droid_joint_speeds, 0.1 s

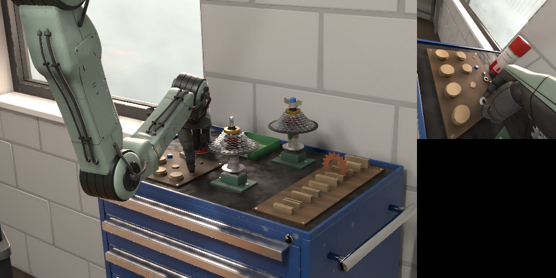R joints -36 11 100 14 -76 -23, 488 376 25, 0 0 -100, 51 86 0, 9, tips 20 36 148, 21 75 150, 8 53 79, -14 50 70. Torso joints 820. Base. Camera -190 -1109 656, 42 85 -33, 89 -46 -5

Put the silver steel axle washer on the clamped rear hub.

[0.00, 0.00, 0.00, 0.00, 0.00, 0.00, 1.00, 0.000, 0.000, 0.000, 0.000, 0.000, 0.000, 0.000, 0.000, 0.000, 0.000, 0.000, 0.000, 0.000, 0.000, 0.000, 0.00]
